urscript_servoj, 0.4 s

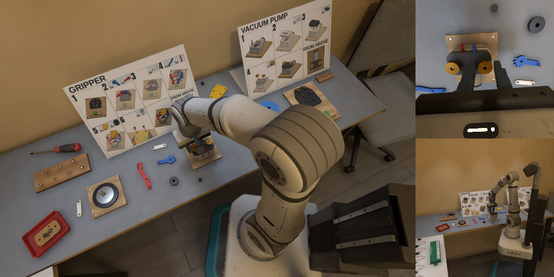R joints 43 4 130 0 46 -168, 320 -242 892, 0 0 -100, 82 57 0, 32. Torso joints 380. Base. Camera 196 114 1651, 10 -46 -88, -99 -14 -3
servoj([0.7481, 0.0674, 2.2761, -0.0035, 0.8005, -2.9254])
rq_move(181)
set_torso([0.380])
set_base([0.000, 0.000, 0.0000])

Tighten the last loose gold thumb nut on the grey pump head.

servoj([0.7476, 0.0665, 2.2752, -0.0036, 0.8024, -2.9255])
rq_move(204)
set_base([0.000, 0.000, 0.0001])
